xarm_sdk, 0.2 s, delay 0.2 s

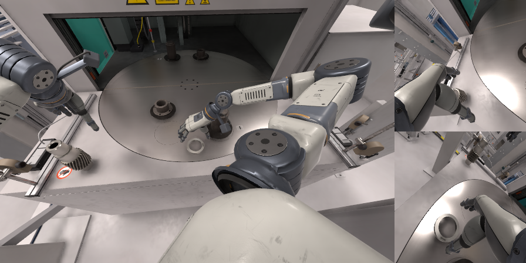R 304 -303 73, 1 1 -100, 71 71 1, 96, tips 15 -12 123, 21 105 124, 4 106 125, -13 107 121, -28 105 102. L 529 -52 256, 0 0 -100, -100 0 0, 96, tips 15 12 123, 21 -106 124, 4 -106 125, -13 -107 122, -28 -104 102. Camera 88 -57 552, 39 -46 -80, -77 -64 0
right.set_servo_cartesian([304.5, -302.8, 72.8, 179.3, 0.1, 135.1])
right.set_gripper_position(850)
right.move_thumb(15.0, -12.0, 122.7)
right.move_index(21.4, 105.5, 124.3)
right.move_middle(3.9, 106.2, 125.5)
right.move_ring(-12.6, 106.9, 121.4)
right.move_little(-27.8, 104.6, 102.1)
left.set_servo_cartesian([528.8, -51.8, 255.8, 180.0, 0.0, -89.9])
left.set_gripper_position(850)
left.move_thumb(15.0, 12.0, 123.1)
left.move_index(21.1, -105.6, 124.2)
left.move_middle(4.0, -106.2, 125.3)
left.move_ring(-12.6, -106.9, 121.5)
left.move_little(-28.2, -104.4, 102.2)

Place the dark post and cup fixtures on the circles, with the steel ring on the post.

right.set_servo_cartesian([303.8, -303.5, 50.1, 179.2, 0.3, 135.1])
right.move_thumb(14.9, -12.1, 122.7)
right.move_index(21.2, 106.3, 123.9)
right.move_middle(3.9, 106.7, 125.3)
right.move_little(-27.7, 104.8, 102.1)
